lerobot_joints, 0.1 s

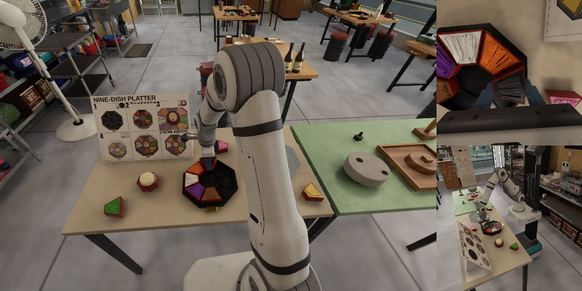R joints -13 30 112 0 37 -75, 538 107 854, 0 0 -100, 100 -4 0, 55. Torso joints 452. Base. Camera 4 139 1486, 70 -10 -70, -14 -99 0
{"j1.pos": -12.7, "j2.pos": 30.4, "j3.pos": 112.2, "j4.pos": -0.2, "j5.pos": 37.3, "j6.pos": -74.7, "grip.pos": 50, "t1.pos": 451.8, "forward.pos": 0.0, "left.pos": 0.0, "turn_left.pos": 0.0}

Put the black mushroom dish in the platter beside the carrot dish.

{"j1.pos": -12.7, "j2.pos": 31.1, "j3.pos": 112.4, "j4.pos": -0.2, "j5.pos": 36.3, "j6.pos": -74.7, "grip.pos": 41, "t1.pos": 451.8, "forward.pos": 0.0, "left.pos": 0.0, "turn_left.pos": 0.0}
